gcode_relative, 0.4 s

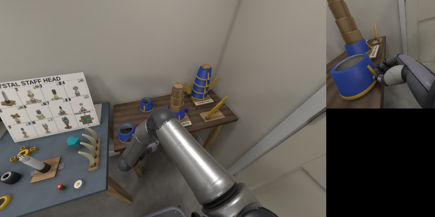R 487 -57 28, 86 -25 -44, -28 -96 0, 1, tips 13 33 104, 20 47 105, 5 47 106, -9 34 50. Base. Head -15 46. Camera 129 -21 628, 67 -18 -72, -26 -97 0

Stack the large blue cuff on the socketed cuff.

G91 G1 X-0.3 Y0.0 Z9.0 A0.0 B0.0 C0.0 S0.0
M100 (ring) 0.0 0.9 -1.5
